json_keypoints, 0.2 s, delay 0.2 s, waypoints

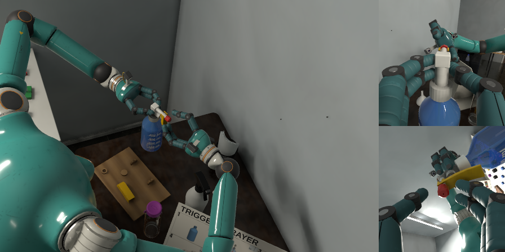R 465 -18 1071, -13 99 0, -50 -7 -86, 39, tips 0 -29 146, 12 28 146, -12 27 147. L 453 59 1056, 19 -98 9, -98 -19 0, 13, tips 0 16 145, 12 -15 146, -12 -14 146. Base. Camera -138 -643 2300, 42 39 -82, 78 -62 11
{"right": {"points": [481.0, -137.0, 1071.1, 480.3, -16.1, 1096.7, 450.4, -20.0, 1045.8], "thumb": [0.0, -28.9, 145.7], "index": [11.5, 27.6, 146.4], "middle": [-11.5, 27.3, 146.8]}, "left": {"points": [431.1, 176.5, 1044.7, 437.4, 56.0, 1055.7, 469.4, 62.1, 1055.6], "thumb": [0.0, 15.6, 145.0], "index": [11.5, -14.5, 146.1], "middle": [-11.5, -13.7, 145.7]}, "base": [0.0, 0.0, 0.000]}

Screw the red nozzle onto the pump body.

{"right": {"points": [480.4, -137.2, 1070.1, 457.7, -19.5, 1100.5, 470.4, -17.1, 1042.5], "thumb": [0.0, -28.6, 145.6], "index": [11.5, 27.8, 146.4], "middle": [-11.5, 28.1, 146.7]}, "left": {"points": [429.2, 176.4, 1044.8, 442.9, 57.3, 1056.0, 462.5, 61.2, 1055.9], "thumb": [0.0, -11.8, 130.8], "index": [11.5, 11.9, 133.6], "middle": [-11.5, 8.7, 134.9]}, "base": [-0.4, -0.5, -0.001]}
